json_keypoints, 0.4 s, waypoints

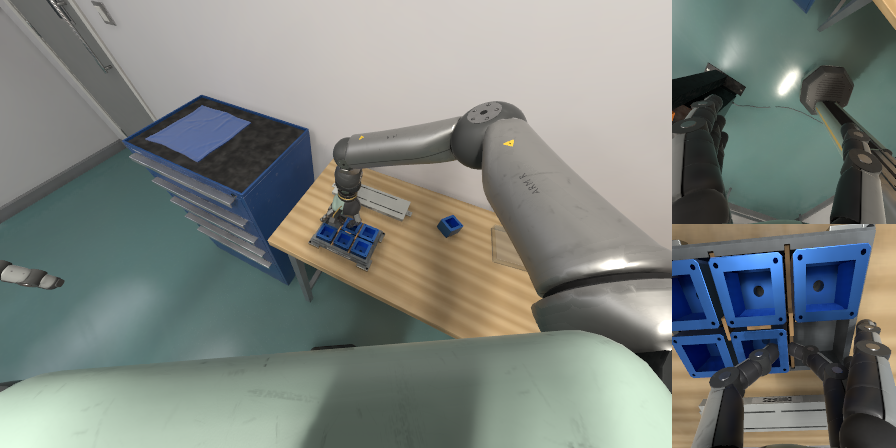R 578 -71 53, 0 0 -100, 52 86 -1, 6, tips 0 -13 145, 23 84 143, 0 11 147, -23 78 145. L 266 474 406, 0 0 -100, 0 -100 0, 126, tips 0 76 145, 23 -74 147, 0 -74 147, -23 -74 147. Base. Camera 125 -3 715, 56 -4 -83, -7 -100 0
{"right": {"points": [578.9, -70.4, 173.2, 571.6, -82.2, 53.3, 585.2, -59.7, 53.1], "thumb": [0.0, -13.3, 144.7], "index": [23.0, 83.7, 143.4], "middle": [0.0, 10.7, 147.0], "ring": [-23.0, 77.7, 144.9]}, "left": {"points": [265.9, 474.3, 526.4, 265.6, 401.0, 406.6, 265.6, 547.1, 406.3], "thumb": [0.0, 75.7, 144.9], "index": [23.0, -74.1, 146.5], "middle": [0.0, -74.1, 146.5], "ring": [-23.0, -74.1, 146.5]}, "base": [0.0, 0.0, 0.000]}

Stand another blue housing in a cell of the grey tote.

{"right": {"points": [579.2, -70.3, 181.0, 569.6, -86.0, 61.1, 587.5, -56.1, 60.8], "thumb": [0.0, -18.8, 144.7], "index": [23.0, 89.3, 139.7], "middle": [0.0, 17.2, 146.8], "ring": [-23.0, 85.7, 140.9]}, "left": {"points": [266.4, 474.1, 526.4, 266.1, 400.8, 406.6, 266.1, 546.9, 406.3]}, "base": [-0.1, 0.0, 0.000]}
